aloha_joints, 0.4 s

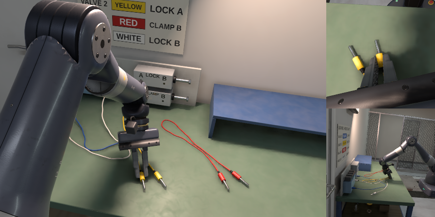R joints 4 57 71 -16 83 157, 483 -93 19, -51 -24 -83, -43 90 0, 12. Torso joints 516. Base. Camera 33 -210 555, 82 13 -56, 19 -98 6
[0.072, 0.995, 1.236, -0.286, 1.448, 2.737, 0.11, 0.516, 0.000, 0.000, 0.000]

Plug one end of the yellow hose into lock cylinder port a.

[0.062, 0.953, 1.183, -0.279, 1.541, 2.719, 0.00, 0.516, 0.000, 0.000, 0.000]
